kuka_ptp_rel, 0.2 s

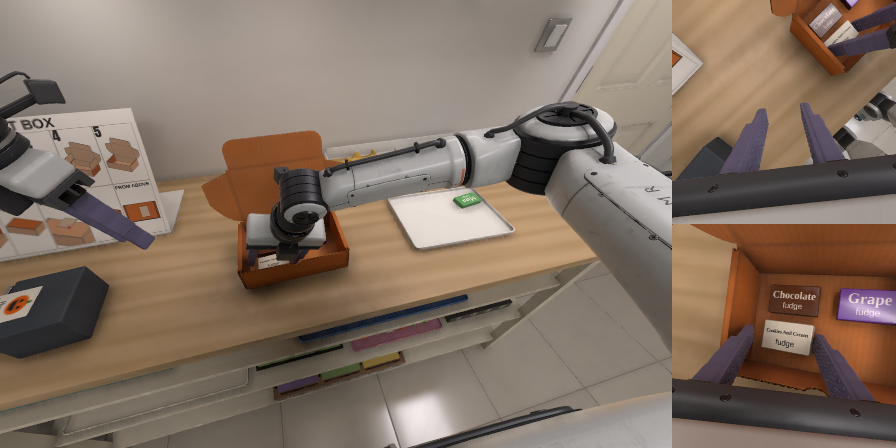R joints 92 18 -103 100 70 -58 91, 498 48 884, 33 30 -89, 4 -95 -31, 80. L joints 117 58 -107 102 108 -79 9, 484 252 1025, 14 -22 -97, -56 -82 10, 44. Torso joints 353. Base. Camera 149 -18 1324, 69 -15 -71, -22 -98 0

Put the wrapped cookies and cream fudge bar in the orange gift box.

R: PTP_REL {A1 0.00, A2 -0.06, A3 0.05, A4 -0.17, A5 0.11, A6 0.00, A7 -0.14}
L: PTP_REL {A1 -0.03, A2 -0.06, A3 -0.01, A4 -0.06, A5 0.00, A6 0.01, A7 -0.01}
